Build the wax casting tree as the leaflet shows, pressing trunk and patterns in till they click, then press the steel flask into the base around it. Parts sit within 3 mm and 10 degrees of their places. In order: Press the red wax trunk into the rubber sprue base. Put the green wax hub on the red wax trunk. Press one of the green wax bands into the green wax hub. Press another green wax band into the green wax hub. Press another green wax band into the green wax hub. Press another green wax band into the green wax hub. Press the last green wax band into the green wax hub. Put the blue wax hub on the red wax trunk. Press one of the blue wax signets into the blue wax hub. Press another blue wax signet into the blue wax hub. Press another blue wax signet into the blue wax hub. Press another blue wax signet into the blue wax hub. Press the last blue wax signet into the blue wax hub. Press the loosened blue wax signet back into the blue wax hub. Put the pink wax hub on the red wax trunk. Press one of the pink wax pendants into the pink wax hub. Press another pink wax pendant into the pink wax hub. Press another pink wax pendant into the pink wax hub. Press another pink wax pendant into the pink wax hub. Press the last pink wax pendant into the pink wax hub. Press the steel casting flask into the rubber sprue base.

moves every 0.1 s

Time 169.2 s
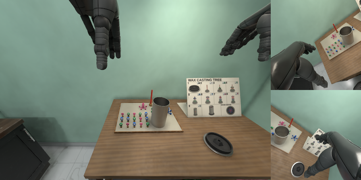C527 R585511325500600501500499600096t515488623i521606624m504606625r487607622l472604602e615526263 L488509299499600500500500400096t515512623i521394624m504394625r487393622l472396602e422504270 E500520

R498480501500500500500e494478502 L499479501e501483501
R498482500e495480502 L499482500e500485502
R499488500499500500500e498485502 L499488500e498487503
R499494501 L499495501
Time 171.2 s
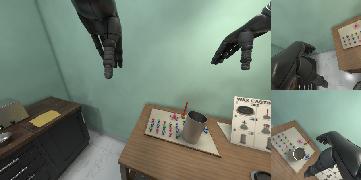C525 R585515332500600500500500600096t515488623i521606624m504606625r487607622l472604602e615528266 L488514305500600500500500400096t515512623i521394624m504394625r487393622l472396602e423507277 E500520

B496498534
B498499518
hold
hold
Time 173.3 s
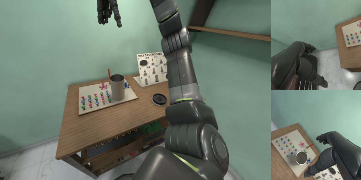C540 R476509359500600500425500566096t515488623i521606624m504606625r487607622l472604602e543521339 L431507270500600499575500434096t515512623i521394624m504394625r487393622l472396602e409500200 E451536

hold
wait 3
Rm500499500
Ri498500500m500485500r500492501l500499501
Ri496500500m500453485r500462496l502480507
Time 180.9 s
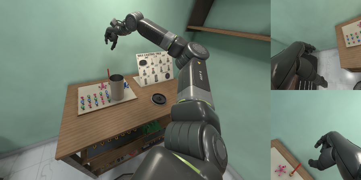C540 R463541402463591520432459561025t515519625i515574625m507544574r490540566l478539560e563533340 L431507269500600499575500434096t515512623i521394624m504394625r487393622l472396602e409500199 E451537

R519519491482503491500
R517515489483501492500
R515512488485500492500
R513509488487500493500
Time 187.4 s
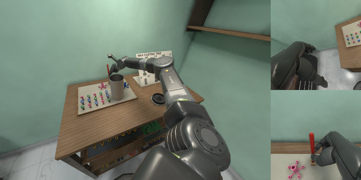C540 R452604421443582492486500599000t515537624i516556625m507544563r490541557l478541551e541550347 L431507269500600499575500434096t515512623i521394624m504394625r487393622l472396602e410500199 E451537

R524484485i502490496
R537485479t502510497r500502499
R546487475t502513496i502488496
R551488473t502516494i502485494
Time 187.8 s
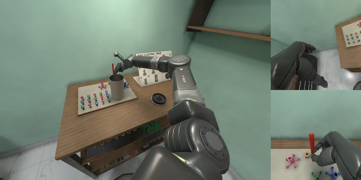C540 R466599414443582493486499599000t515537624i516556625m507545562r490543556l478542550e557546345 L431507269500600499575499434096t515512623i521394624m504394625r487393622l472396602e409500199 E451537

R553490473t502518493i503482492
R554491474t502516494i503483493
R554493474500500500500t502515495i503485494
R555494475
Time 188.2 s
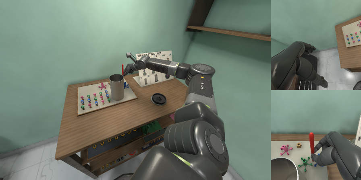C540 R487595405442581493487499599000t515537624i517555625m507545562r490543556l478542550e580552336 L431507269500600499575499434096t515512623i521394624m504394625r487393622l472396602e409500199 E451537

R555495476t502514495
R555498477i502486494
R555500477t501513496i501487495
R556501478t501512496i501488495
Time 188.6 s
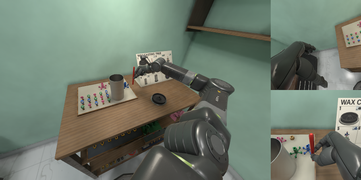C540 R508595397442581494487499599000t515537624i516555625m507545562r490543556l478542550e597563323 L431507269500600499575499434096t515512623i521394624m504394625r487393622l472396602e409500199 E451537

R556502479500500500500t502512496e527528464
R556504479t502511496i502489496
R555506478
R556508478e517521463
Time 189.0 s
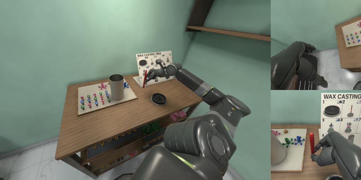C540 R529597389442581494487498599000t515537624i516556625m507545562r490543556l478542550e608574307 L431507269500600499575499434096t515512623i521394624m504394625r487393622l472396602e409501199 E451537

R555508478t502512496e514520463
R554509478e511519464
R553510477500500500500i502487495e509515465
R548511479e507513468
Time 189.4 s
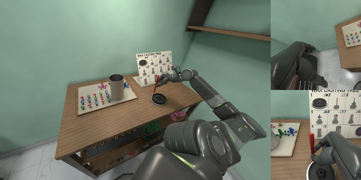C540 R550600381442581494488498599000t515537624i516556625m507545562r490543556l478542550e613582291 L431507269500600499575499434096t515512623i521394624m504394625r487393622l472396602e409501200 E451537

R539510482e504510475
R526512487
R513514493
R504513497
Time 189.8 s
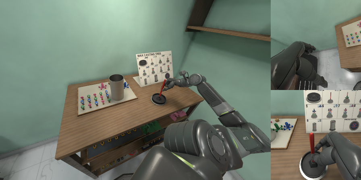C540 R559606377442581494487498599000t515537624i516556625m507545562r490543556l478542550e614586282 L431507269500600499575500434096t515512623i521394624m504394625r487393622l472396602e409501200 E451537

hold
hold
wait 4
R499500499
hold
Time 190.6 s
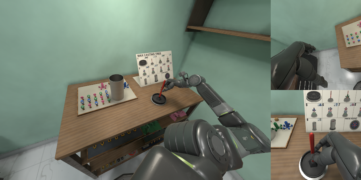C540 R559606377442581494487498599000t515537624i516556625m507545562r490543556l478542550e614586282 L431507269500600499575500434096t515512623i521394624m504394625r487393622l472396602e409501200 E451537

hold
hold
R501500499500499500500
R502501499500498500500
R501505499
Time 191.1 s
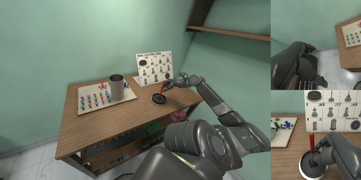C540 R559607377442581493486499599000t515537624i516556625m507545562r490543556l478542550e614586282 L431507269500600499575500434096t515512623i521394624m504394625r487393622l472396602e409501200 E451537

R501508499
R500509499
R500509499
R500509498
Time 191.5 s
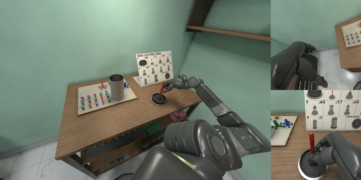C540 R559611377442581493486499599000t515537624i516556625m507545562r490543556l478542550e613587282 L431507269500600499575500434096t515512623i521394624m504394625r487393622l472396602e409501200 E451537

R501508498
hold
hold
R500500499t500513495
R500496499
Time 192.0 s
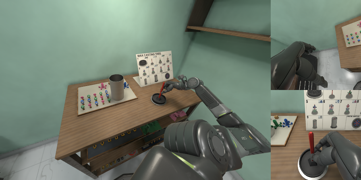C540 R559611378442581493486498599000t516537624i516555625m507545562r490543556l478542550e613588282 L431507270500600499575500434096t515512623i521394624m504394625r487393622l472396602e409501200 E451537

Rt500514495i502487495
R500497498
Rt501515495i502486495
hold
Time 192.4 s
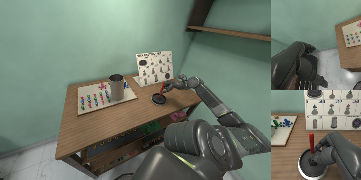C540 R559611377442581493486499599000t515538624i516556625m507545562r490543556l478542550e614587282 L431507269500600499575500434096t515512623i521394624m504394625r487393622l472396602e409501200 E451537

Rt502513495
Rt501507498i501493497
Rt500500499i500500499
Rt500499500i500501500
Rt500499500i500501500
Rt501498500i500502500
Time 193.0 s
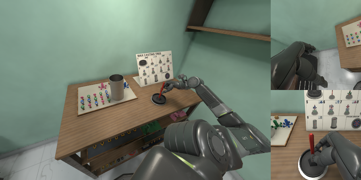C540 R559610377442581493486498599001t515536624i516558625m507545562r490543556l478542550e614587282 L431507269500600499575500434096t515512623i521394624m504394625r487393622l472396602e409501200 E451537

Rt500498500i499503500
Rt500492500i499509500m500499504r500498504l500498503
Rr500499503l500499503
Rt500494500m499499508r500498507l501498506
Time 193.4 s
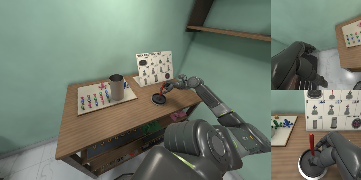C540 R559610377442581493486499599010t515529624i515565625m507544566r490542558l478541553e614587282 L431507269500600499575500434096t515512623i521394624m504394625r487393622l472396602e409501200 E451537

Rm499500505r500500504l501499503
Rm500501504r500500504
Rm500500502r500500502l500500502
R503495499m500500502r500500502
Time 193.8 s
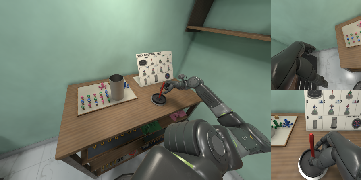C540 R559610377442581493486499599014t515527624i515567625m506544571r490541563l478539556e614587282 L431507269500600499575500434096t515512623i521394624m504394625r487393622l472396602e409501200 E451537

R509487500m500500502e499499506
R514480503501499499500m500500502r500499501l500500502
R518476506501497498500m500500502r500499501
R515479515500495497500t500495500i500505500r500499501l501500501
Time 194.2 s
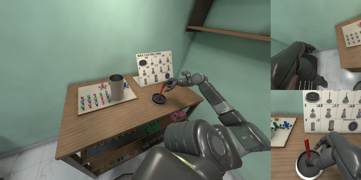C540 R563605378443582493485498599014t515527624i515567625m506544573r490541565l478539559e614586284 L431507269500600499575500434096t515512623i521394624m504394625r487393622l472396602e409501200 E451537

R509484526500493497500
R495493535501491496500
R478502537501490495500
R462509533502489494500e482482548
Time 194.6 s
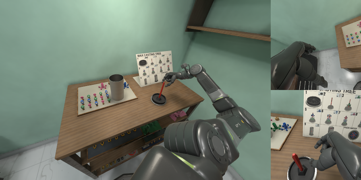C540 R563601391448585487473499596021t515522624i515572625m506544574r490540566l479539559e611579299 L431507269500600499575500434096t515512623i521394624m504394625r487393622l472396602e409501200 E451537

R453512526502489493500e480484544
R447512519503489494500
R444512514503488494500
R442511510503488494500
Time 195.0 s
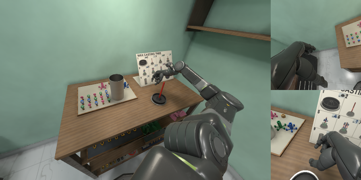C540 R547605399457588482460499592021t515522624i515572625m506544574r490540566l479539559e604572314 L431507269500600499575500434096t515512623i521394624m504394625r487393622l472396602e409500199 E451537

R442510508503488494500
R441509505504489494500
R442507504504489495500
R440506501504488495500
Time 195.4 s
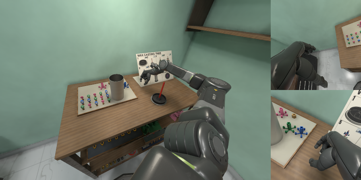C540 R522609403469593479444500583021t515522624i515572625m506544574r490540566l479539559e594561326 L431507269500600499575500434096t515512623i521394624m504394625r487393622l472396602e409500199 E451537

R440505501504488495500
R440504500504488495500
R440502499505489496500
R441500499505490496500
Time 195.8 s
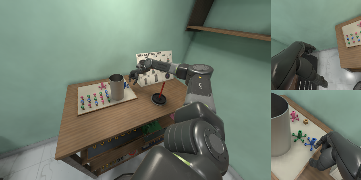C540 R499612404479596479431500572021t515522624i515572625m506544574r490540566l479539559e577552338 L431507269500600499575500434096t515512623i521394624m504394625r487393622l472396602e409500199 E451537

R440499498504491497500
R445499498503493498500
R453501498
R467505499
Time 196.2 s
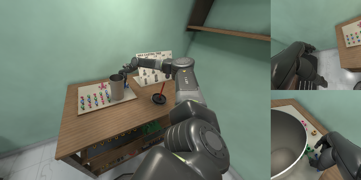C540 R479612404484597481424500565021t515522624i515572625m506544574r490540566l479539559e560548344 L431507269500600499575500434096t515512623i521394624m504394625r487393622l472396602e409500199 E451537

R483510498
R495511498
hold
hold
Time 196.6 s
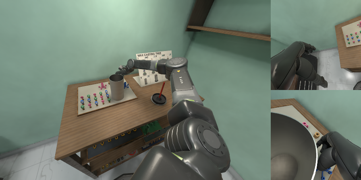C540 R473616404484597481424500565021t515522624i515572625m506544574r490540566l479539559e556550345 L431507269500600499575500434096t515512623i521394624m504394625r487393622l472396602e409500199 E451537

hold
R500499498
R500500498
R500505497500500499500
R500510496
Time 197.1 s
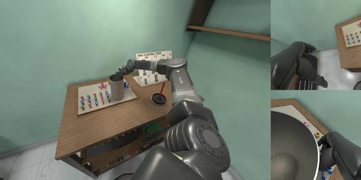C540 R473616404484597482424500565021t515522624i515572625m506544574r490540566l479539559e555550345 L431507269500600499575500434096t515512623i521394624m504394625r487393622l472396602e409500199 E451537

R500514496
R500513497
R501508497
hold
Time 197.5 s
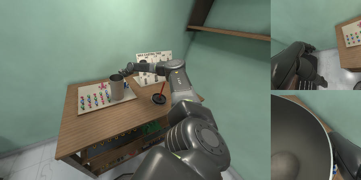C540 R472621404485597481424500565021t515522624i515572625m506544574r490540566l479539559e555552346 L431507269500600499575500434096t515512623i521394624m504394625r487393622l472396602e409500199 E451537

hold
Rt501502501i500497500
Rt500504501i500495500
Rt500504500i500495500
Rt500506500i500495500
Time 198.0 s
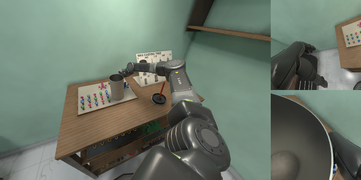C540 R473621404484597482424500565016t515525625i515568625m506544574r490540566l479539559e555552346 L431507269500600499575500434096t515512623i521394624m504394625r487393622l472396602e409500199 E451537

Rt500505500i500495500
Rt500505500i500495500
Rt500505500i500495500
Rt500505500i500495500
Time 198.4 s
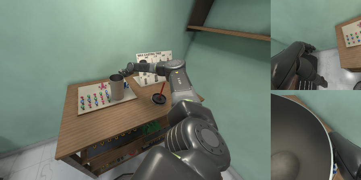C540 R473621404485597482424500565007t515531625i515563626m506544574r490540566l479539559e555552346 L431507269500600499575500434096t515512623i521394624m504394625r487393622l472396602e409500199 E451537

Rt500500499
Rt500505498i501494498
Rt501511496i502489496m500500497r500500497l500500498
Rt502517495i503486495
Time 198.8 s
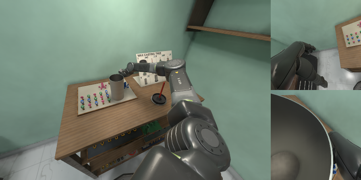C540 R473621404485597482424500565005t515531624i516560625m506544573r490540565l479539559e555552346 L431507269500600499575500434096t515512623i521394624m504394625r487393622l472396602e409500199 E451537

Rm500500497r500500497l501500497
R500493498i502486495m500500497r500500497
R500488498m500500497l501501498
R500485498t502516495i502485494m500500497r500500497l500500498
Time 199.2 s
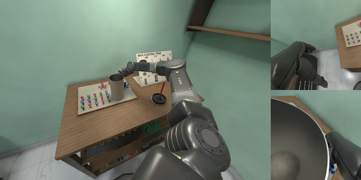C540 R473619404485597482424500565004t515533624i516560625m507544569r490540561l479540556e555551345 L431507269500600499575500434096t515512623i521394624m504394625r487393622l472396602e409500199 E451537

R500486498m500500497l500500498
R500490498m500500497r500501497l500500498
Rm500500497l500501498
Rm500500497r500501498l500501498
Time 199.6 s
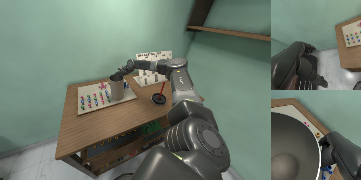C540 R472616404485597481424500565004t515533624i517560625m507544566r490541558l479540553e556550345 L431507269500600499575500434096t515512623i521394624m504394625r487393622l472396602e409500199 E451537

hold
Rm500501498r499501499l500501499
R501494499
R502484501
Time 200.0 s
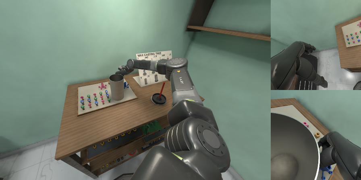C540 R473615404485597482424500565005t515533624i517560625m507545563r490542557l478542551e556550345 L431507269500600499575500434096t515512623i521394624m504394625r487393622l472396602e409500199 E451537

R507472504t503517495r500501499
R516463508500501500500
R527460508e509488496 Le499502504
R536459504500502499500
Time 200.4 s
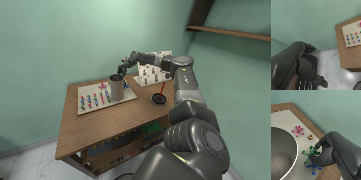C540 R480601407484597482425500566004t516533624i517560625m507545563r490542556l478542551e559547344 L431507269500600499575500434096t515512623i521394624m504394625r487393622l472396602e409500199 E451537

R541462497
R545466491500502499500
R547470486
R548472482500501500500
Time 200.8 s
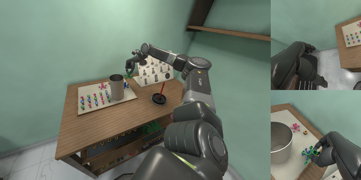C540 R497588404484597483427500568004t516534624i517560625m507545563r490542556l478542551e574546339 L431507269500600499575499434096t515512623i521394624m504394625r487393622l472396602e409500199 E451537

R549475479500501500500
R549477477500502499500
R548479476
R548480475500501499500
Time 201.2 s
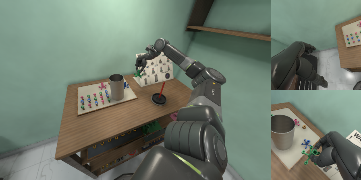C540 R516580396484597484428500570004t516534624i517560625m507545563r490542556l478542551e588555331 L431507269500600499575499434096t515512623i521394624m504394625r487393622l472396602e409501199 E451537

R548482475
R549483474500501500500
R549484474e513525485
R550485473499501499500e510525486
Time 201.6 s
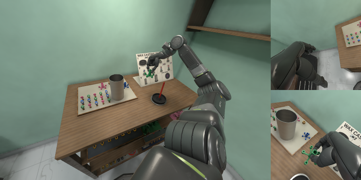C540 R535573387483597485430499571004t516534624i517560625m507545563r490542556l478542551e597566323 L431507269500600499575500434096t515512623i521394624m504394625r487393622l472396602e409501199 E451537

R550488474499501499500
R550491475499501499500
R545497478500501499500
R537504483t503516494i501484494r500501500e510509485
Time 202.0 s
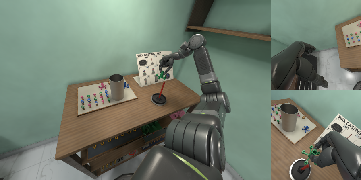C540 R551571379483597485431500572004t516534624i517560625m507545563r490542556l478542551e600575317 L431507269500600499575499434096t515512623i521394624m504394625r487393622l472396602e409501200 E451537

R526512489e511505484
R513517494e510501486
R504515497
hold
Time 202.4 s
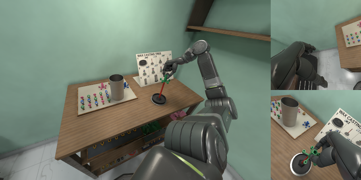C540 R558577377484598484431500572004t517533624i516560625m507545562r490543556l478542551e604578311 L431507269500600499575500434096t515512623i521394624m504394625r487393622l472396602e409501200 E451537

R500502499
hold
R500500499500501500500
R500499498
hold
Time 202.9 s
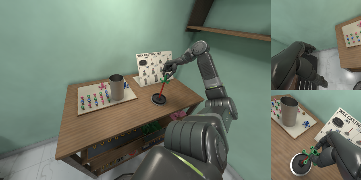C540 R558577377484597484432501573004t517533624i516560625m507545562r490543556l478542551e604578310 L431507269500600499575500434096t515512623i521394624m504394625r487393622l472396602e409501200 E451537

R500499498500499500500
R500499498500497500500
R500499498501495501500
R500500498501493501500t501516495
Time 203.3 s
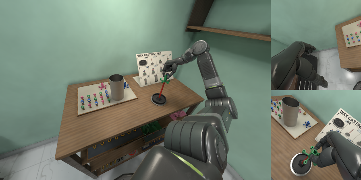C540 R558577377484597484429500571004t517533624i516560625m507545562r490543556l478542551e604578311 L431507269500600499575500434096t515512623i521394624m504394625r487393622l472396602e409501200 E451537

R500500498502491502500
R499499498501491501500
R500499498501494501500
hold
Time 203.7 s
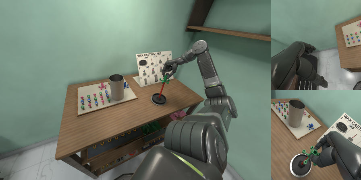C540 R558577377484597484422498563004t517533624i516560625m507545562r490543556l478542551e604577312 L431507269500600499575500434096t515512623i521394624m504394625r487393622l472396602e409501200 E451537

hold
hold
R500502499500499500500t500516495
R500505499
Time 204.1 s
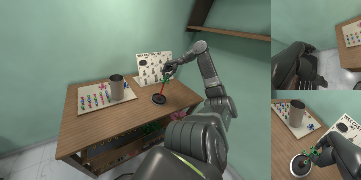C540 R558578377484597484421498562004t516533624i516560625m507545562r490543556l478542551e604577312 L431507269500600499575500434096t515512623i521394624m504394625r487393622l472396602e409501200 E451537

R500507499
R500508499
R500512499
R500516498
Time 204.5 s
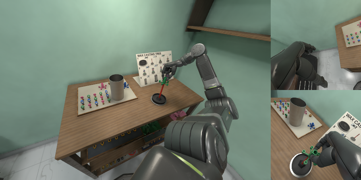C540 R558581377484597484421498562004t516533624i516560625m507545562r490543556l478542551e604578310 L431507269500600499575500434096t515512623i521394624m504394625r487393622l472396602e409501200 E451537

R501516498498500502500e499506499
R501512499495500504500
R501510501492500506500
R501509501490500508500
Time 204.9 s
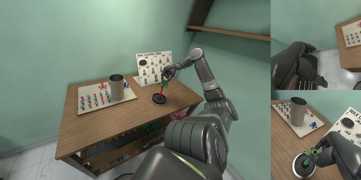C540 R558586377480595478421498562004t516533624i516560625m507545562r490543556l478542551e604580310 L431507269500600499575500434096t515512623i521394624m504394625r487393622l472396602e409501200 E451537

R502508500491500507500
R501508500493500506500
R501513499
R500521499
